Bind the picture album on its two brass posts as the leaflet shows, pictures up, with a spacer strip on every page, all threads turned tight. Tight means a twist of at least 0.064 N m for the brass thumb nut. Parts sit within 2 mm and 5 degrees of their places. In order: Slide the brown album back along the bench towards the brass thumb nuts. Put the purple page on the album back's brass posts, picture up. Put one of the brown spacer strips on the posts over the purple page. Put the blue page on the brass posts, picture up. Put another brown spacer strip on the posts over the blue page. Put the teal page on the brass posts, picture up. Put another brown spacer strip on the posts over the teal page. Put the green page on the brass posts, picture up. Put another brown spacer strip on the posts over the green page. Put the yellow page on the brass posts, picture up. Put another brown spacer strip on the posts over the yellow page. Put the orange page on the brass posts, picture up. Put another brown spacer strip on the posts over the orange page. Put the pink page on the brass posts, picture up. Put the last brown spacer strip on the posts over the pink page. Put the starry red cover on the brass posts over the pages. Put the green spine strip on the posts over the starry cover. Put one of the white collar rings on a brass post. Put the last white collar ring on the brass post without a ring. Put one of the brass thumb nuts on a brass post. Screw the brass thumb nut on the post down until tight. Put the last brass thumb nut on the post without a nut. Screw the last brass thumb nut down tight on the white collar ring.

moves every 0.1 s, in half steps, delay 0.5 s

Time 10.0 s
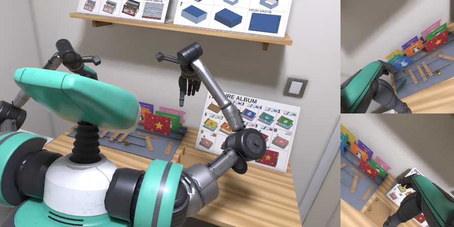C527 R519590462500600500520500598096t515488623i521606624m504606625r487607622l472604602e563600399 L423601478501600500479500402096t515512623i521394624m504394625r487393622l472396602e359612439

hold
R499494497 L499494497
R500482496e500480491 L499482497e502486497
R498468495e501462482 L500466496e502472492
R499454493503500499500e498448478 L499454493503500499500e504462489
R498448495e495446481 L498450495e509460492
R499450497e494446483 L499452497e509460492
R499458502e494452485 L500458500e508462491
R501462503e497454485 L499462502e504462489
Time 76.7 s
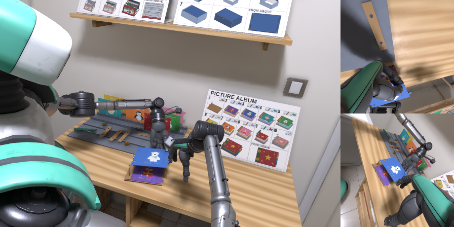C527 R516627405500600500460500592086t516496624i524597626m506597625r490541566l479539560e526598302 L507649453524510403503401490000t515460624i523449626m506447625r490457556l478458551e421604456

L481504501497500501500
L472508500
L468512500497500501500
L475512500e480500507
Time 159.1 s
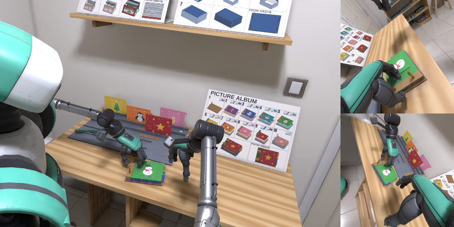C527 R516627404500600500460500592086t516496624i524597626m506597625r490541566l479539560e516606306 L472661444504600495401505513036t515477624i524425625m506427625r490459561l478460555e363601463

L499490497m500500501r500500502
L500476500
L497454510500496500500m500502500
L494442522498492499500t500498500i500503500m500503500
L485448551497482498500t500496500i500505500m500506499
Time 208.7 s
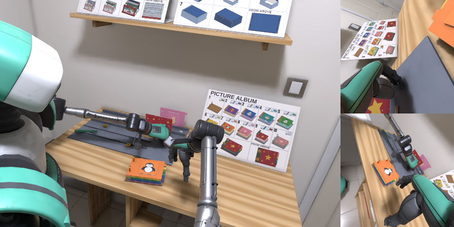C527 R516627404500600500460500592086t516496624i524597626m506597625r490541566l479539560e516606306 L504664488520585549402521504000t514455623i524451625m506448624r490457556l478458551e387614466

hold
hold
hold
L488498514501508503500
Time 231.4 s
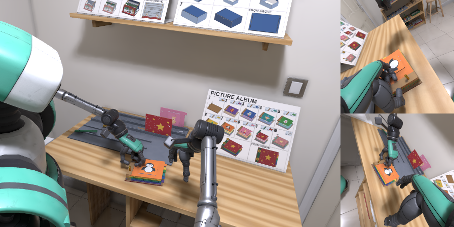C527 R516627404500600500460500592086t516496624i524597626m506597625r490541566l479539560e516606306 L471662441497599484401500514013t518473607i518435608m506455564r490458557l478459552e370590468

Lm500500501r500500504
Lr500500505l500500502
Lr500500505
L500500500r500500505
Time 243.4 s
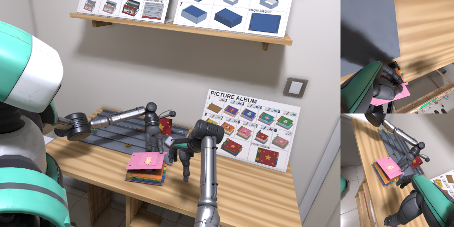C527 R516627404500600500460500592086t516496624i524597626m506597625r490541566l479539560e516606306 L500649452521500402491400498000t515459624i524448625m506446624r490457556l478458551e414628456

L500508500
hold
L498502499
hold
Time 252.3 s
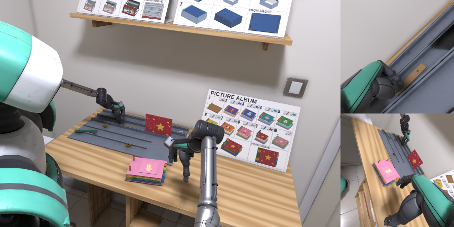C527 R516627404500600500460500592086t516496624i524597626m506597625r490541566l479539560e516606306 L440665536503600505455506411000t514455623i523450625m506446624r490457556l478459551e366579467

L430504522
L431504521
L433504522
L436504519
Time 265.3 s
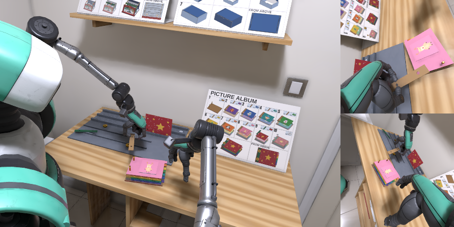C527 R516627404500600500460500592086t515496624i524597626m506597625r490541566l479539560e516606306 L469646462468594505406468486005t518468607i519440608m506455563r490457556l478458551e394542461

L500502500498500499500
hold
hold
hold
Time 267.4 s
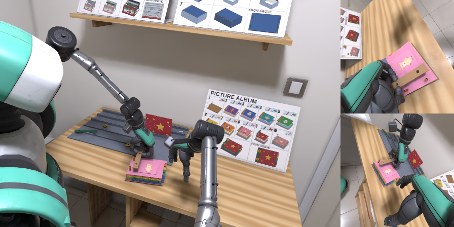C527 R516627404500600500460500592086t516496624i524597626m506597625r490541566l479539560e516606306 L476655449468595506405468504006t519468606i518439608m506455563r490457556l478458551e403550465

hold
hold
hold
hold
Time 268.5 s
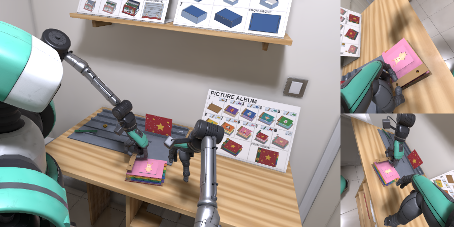C527 R516627404500600500460500592086t516496624i524597626m506597625r490541566l479539560e516606306 L471658448471596504404471505006t519468606i518439608m506455563r490457556l478458551e398552467

hold
L500500500
L499502502
L500502504497502498500
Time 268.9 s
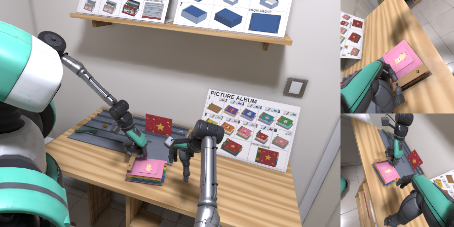C527 R516627404500600500460500592086t516496624i524597626m506597625r490541566l479539560e516606306 L471658449478598502403478508006t519468606i518439608m506455563r490457556l478458551e393555468

L500504504495502497500
L499506502
L500508500
L500510500
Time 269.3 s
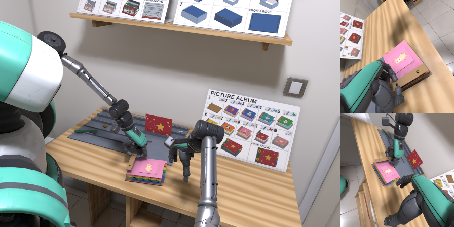C527 R516627404500600500460500592086t515496624i524597626m506597625r490541566l479539560e516606306 L471658449478598502403478509006t518468606i518439609m506455563r490457556l478458551e392555468

L500510500
hold
hold
hold
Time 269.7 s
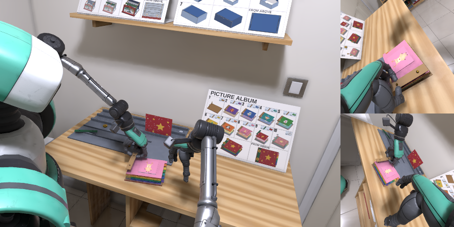C527 R516627404500600500460500592086t515496624i524597626m506597625r490541566l479539560e516606306 L471659449480598500403480510006t518468606i518439609m506455563r490457556l478458551e391557468

L498502499
L498506499503500499500
L498510499504500498500
L498510499t500494497i501507497e507496499
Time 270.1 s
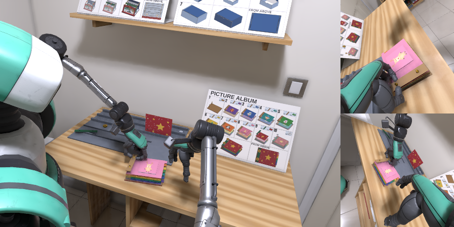C527 R516627404500600500460500592086t516496624i524597626m506597625r490541566l479539560e516606306 L471660449479598500403480510006t518468606i518439609m506455563r490457556l478458551e392557469

Lt500498499i500502499
L498504499502500501500t500501500i500499501
Li500498501
L497504501t500502500i499497501
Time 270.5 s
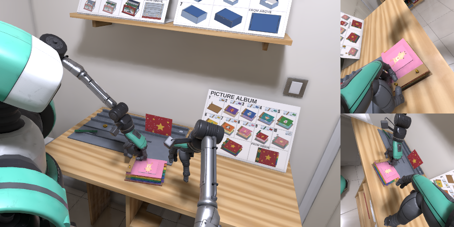C527 R516627404500600500460500592086t516496624i524597626m506597625r490541566l479539560e516606306 L471661449480598501402480510006t518468606i518439609m506455563r490457556l478458551e393557469

Lt500503501i499496501
Lt500506500i499492501m500500502r500501501l500501501
Lt499508499i498487500m500501506r500500503l500500503
Lt499505499i498486500m500502507r500501504l500501503
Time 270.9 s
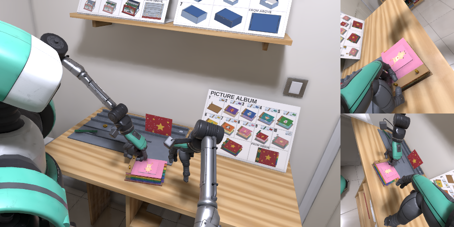C527 R516627404500600500460500592086t515496624i524597626m506597625r490541566l479539560e516606306 L472662449481598502402481509006t518469607i518439608m506455563r490457556l478458551e394556469

Li498487501m500501507r500503504l501502506
Lm500500505r500502504
Li499493502m500499504r500502504l500500503
Li499494503r500500502l500500502
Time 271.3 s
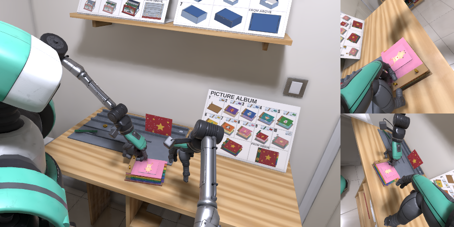C527 R516627404500600500460500592086t516496624i524597626m506597625r490541566l479539560e516606306 L471662449481598502402481509013t518474607i518437607m506455564r490458557l478459552e393556469

Li499495503r500500502
hold
Li499496503r500500502
hold
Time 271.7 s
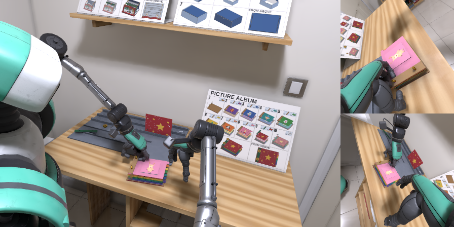C527 R516627404500600500460500592086t515496624i524597626m506597625r490541566l479539560e516606306 L471662449481598502402481509020t517477606i517427606m506457572r490460562l478461558e393557469

Li499497503
Li499497503
hold
hold
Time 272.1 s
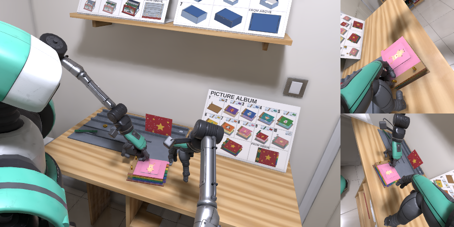C527 R516627404500600500460500592086t516496624i524597626m506597625r490541566l479539560e516606306 L471662449482598502402481509021t517477606i517426607m506456574r490460565l478461559e393557469

L498500499i499497503
L497490501
L500474500
L500460500i500500499
L498460499i501503497
L499470497
L501484498
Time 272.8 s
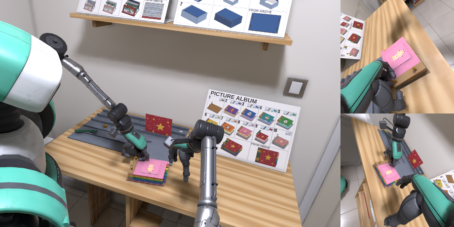C527 R516627404500600500460500592086t516496624i524597626m506597625r490541566l479539560e516606306 L471661449481598502402481509021t517477606i516427609m506456574r490460566l478461559e393556468

L500494500i500501500
hold
hold
hold
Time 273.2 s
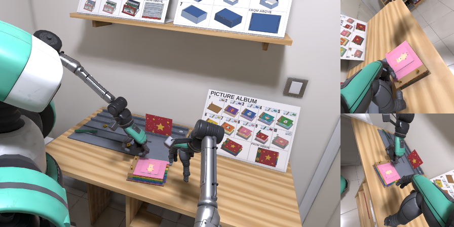C527 R516627404500600500460500592086t515496624i524597626m506597625r490541566l479539560e516606306 L471654449481598502402481509021t517477606i516427608m506456574r490460566l478461559e389554467

Lt500501502i500498503m500500502
Lt501508511i500490512m499498516
Lt502520517i501477517m498482538
Lt499528514i503475512m499451546
Lt499526505i507480503m501443531
Lt497514500i506491499m502462510
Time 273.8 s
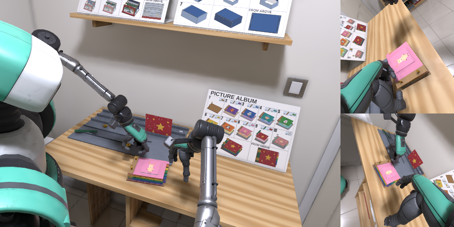C527 R516627404500600500460500592086t515496624i524597626m506597625r490541566l479539560e516606306 L471653449481598502402480509020t517477606i517428608m506456574r490460566l478461559e388553467

Lt498506499i504496499m501481500
hold
L500498500
L500490500
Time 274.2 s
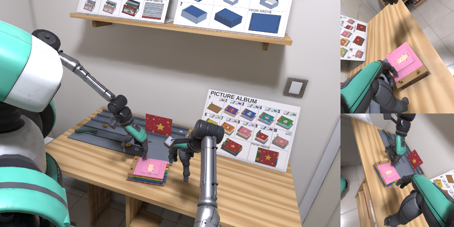C527 R516627404500600500460500592086t516496624i524597626m506597625r490541566l479539560e516606306 L471653449481598502402480509062t518497624i517404626m504437615r490460566l478461559e388553467

L500476500
L501456498
L499438497498500499500
L499438497
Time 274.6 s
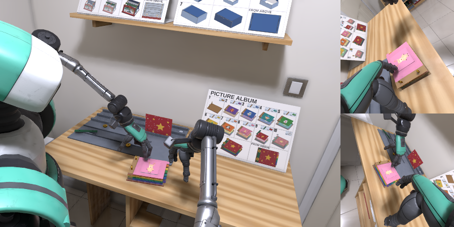C527 R516627404500600500460500592086t515496624i524597626m506597625r490541566l479539560e516606306 L471653449481598502402480509096t515512623i524394624m506394626r490460566l478461559e388553467

L498454499
L500474500
hold
hold
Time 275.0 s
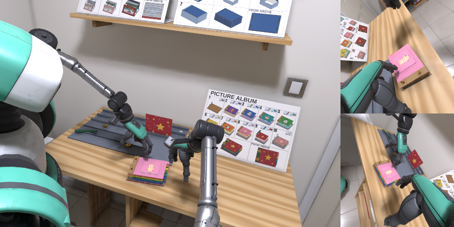C527 R516627404500600500460500592086t515496624i524597626m506597625r490541566l479539560e516606306 L471648449481598502402481509096t515512623i524394624m506394625r490460566l478461559e386552466

hold
hold
L499498502500498500500
L496498507
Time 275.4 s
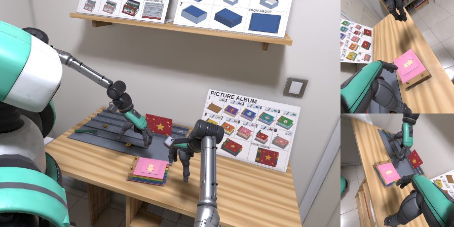C527 R516627404500600500460500592086t516496624i524597626m506597625r490541566l479539560e516606306 L471638449481598502402481510096t515512623i524394624m506393625r490460566l478461559e380552465

L490496513500496500500
L486496520501494498500
L483494525503492499500e473516499
L481494526500490500500e465528501
L479496525500490500500e462536502
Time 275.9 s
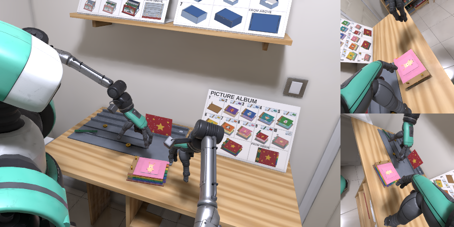C527 R516627404500600500460500592086t516496624i524597626m506597625r490541566l479539560e516606306 L471637449481598502402481509096t515512623i524394624m506393625r490460566l478461559e380552465

L481498521498490499500e464542503
L485502514498492499500e468550505
L489504507497494501500e475556507
L494508499497498501500e484558507
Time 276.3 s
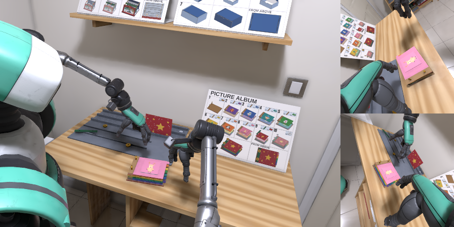C527 R516627404500600500460500592086t515496624i524597626m506597625r490541566l479539560e516606306 L469637453482598501402482505096t515512623i524394624m506393625r490460566l478461559e376554464

L502508492497502501500e492560509
L510508483497504501500e505562512
L515504478499506502500e514552512
L517504475501508503500e520546514
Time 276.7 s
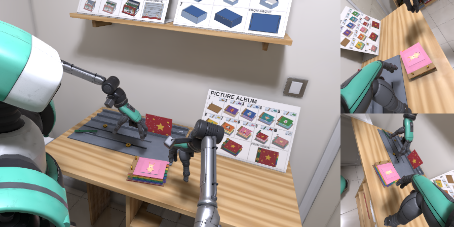C527 R516627404500600500460500592086t516496624i524597626m506597625r490541566l479539560e516606306 L465636458483599499401483498096t515512623i524394624m506393625r490460566l478461559e368563465

L518502476501510503500e524542511
L518498476502510501500e525534512
L516498479503510502500e524522511
L513498482503508502500
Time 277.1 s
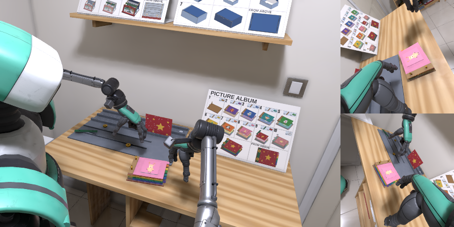C527 R516627404500600500460500592086t516496624i524597626m506597625r490541566l479539560e516606306 L465638457483598497401483499096t515512623i524394624m506393625r490460566l478461559e366576467

L511496488503506499500
L507500492
hold
L498498499502500501500
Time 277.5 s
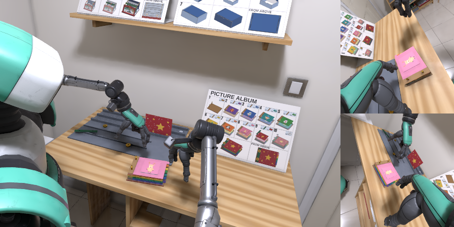C527 R516627404500600500460500592086t515496624i524597626m506597625r490541566l479539560e516606306 L469638452481598498402481505096t515512623i524394624m506393625r490460566l478461559e371584469

L498498499
L500498500500500500500
L502500501t500493502i500502501m500502500
L508496514499492497500t500487501i500508501m500508500
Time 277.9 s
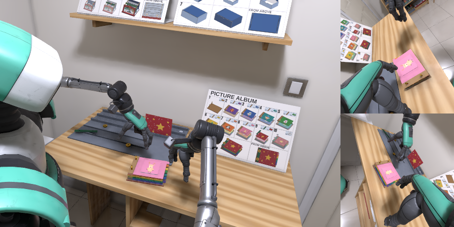C527 R516627404500600500460500592086t516496624i524597626m506597625r490541566l479539560e516606306 L471638449481598501402481509096t515512623i524394624m506393625r490460566l478461559e375587470

L515490529498480492500t500485501i500511501m500512500
L531482554496462486500t500489500i500512500m500512500
L543478577495446481500t500489500i500511500m500512500
L553474590494438478500t500487500i500511500m500512500
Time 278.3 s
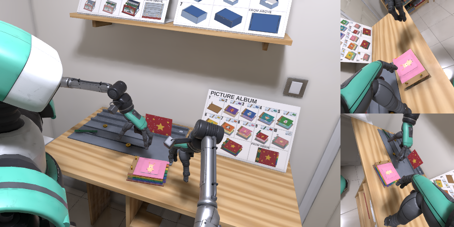C527 R516627404500600500460500592086t516496624i524597626m506597625r490541566l479539560e516606306 L471638449481598502402481509096t515512623i524394624m506393625r490460566l478461559e375587470

L552474594495434476500t500487500i500512500m500512500
L554480595495434476500t500489500i500511500m500512500
L555488593495434476500t500491500i500512500m500512500e537518507
L556500592495432476500t500491500i500512500m500512500
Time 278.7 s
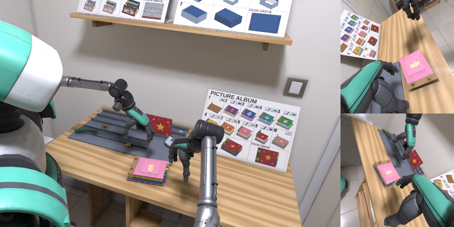C527 R516627404500600500460500592086t516496624i524597626m506597625r490541566l479539560e516606306 L475636455486599497401486494075t515496625i524406626m506405625r490460566l478461559e375587470

L556508592498432476500t500500499i500502500m500501500r500499500l501500500
L554514588497434477500t500493498i500504499m500504499r500499498l501500499
L551514584497438477500t500497500i500504500m500505500r500499500l501500500
L541510565499452481500t500498501m500505500r500500501
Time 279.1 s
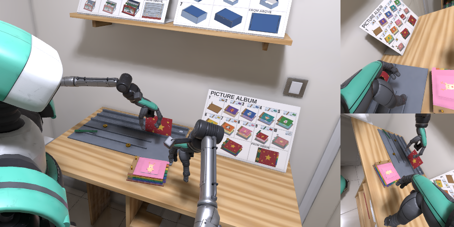C527 R516627404500600500460500592086t516496624i524597626m506597625r490541566l479539560e516606306 L488631475505599490413499450045t515482625i524421626m506421625r490460566l478461559e379590471

L526506543500466488500t500502501i500501500m500501500r500500501l500500501
L513502521501482494500t500493499i499504499m500504499r500500499l500500499
Lt500499500i500501500m500501500r500501500l500501500
L500498500r500500501l500500501
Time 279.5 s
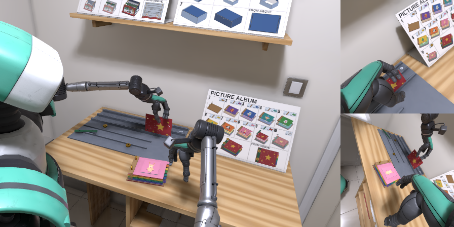C527 R516627404500600500460500592086t516496624i524597626m506597625r490541566l479539560e516606306 L500632494526596493448507415030t515475624i524430625m506429625r490460566l479461559e390596472

Lr500500501l500500501
L500500500
L502506501
L501512503
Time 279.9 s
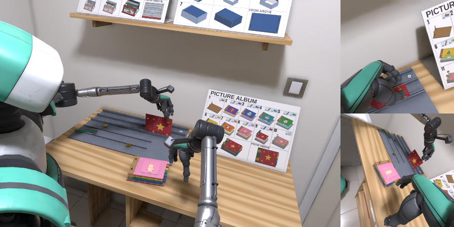C527 R516627404500600500460500592086t515496624i524597626m506597625r490541566l479539560e516606306 L507634505536593499473509404022t515472624i524435625m506434625r490460566l479461559e398601471

L500522504
L501532507498498499500
L501530507
L500520504t500497500i500502500m500502500
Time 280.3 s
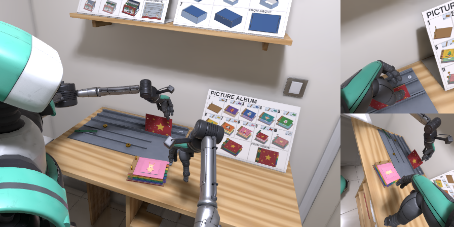C527 R516627404500600500460500592086t515496624i524597626m506597625r490541566l479539560e516606306 L507634505536593500473510404021t515472625i524435625m506435625r490460566l479461560e398601471

L499510502t500494500i500505500m500505500
L500502500501502498500i500505500
L500498500500500500500t500495500i500506500m500505500
Lt500495500i500506500m500505500
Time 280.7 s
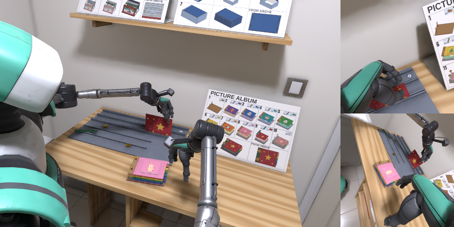C527 R516627404500600500460500592086t515496624i524597626m506597625r490541566l479539560e516606306 L508638506536593499473510404022t515472625i524435625m506435625r490460566l479461560e399603471

L500500500500500500500t500495500i500506500m500505500
Lt500495500i500506500m500505500
Lt500495500i500505500m500505500
Lt500497499i499502499m500501499
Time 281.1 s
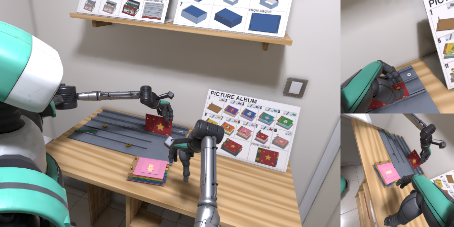C527 R516627404500600500460500592086t516496624i524597626m506597625r490541566l479539560e516606306 L508641507537593499473510404013t515467625i524439626m506439625r490460566l479461560e399603471

Lt501491497i498505498m500503498r500500498l500500498
Lt501485493i498507496m500505496r500500497l501500497
L498492499t502482493m500506497r500500497
L498482499t502481493i498508496m499507497r500500497l501499497
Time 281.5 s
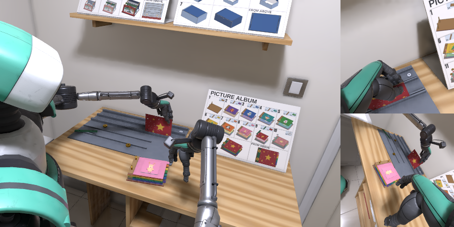C527 R516627404500600500460500592086t515496624i524597626m506597625r490541566l479539560e516606306 L508641507537593499473510404001t515462625i524446626m506445625r490460566l479461560e399603471

L500468500t502483494i498510496r500500497
L500460500r500500497l500500498
L500458500m500508496r500500497l500500498
L500464500
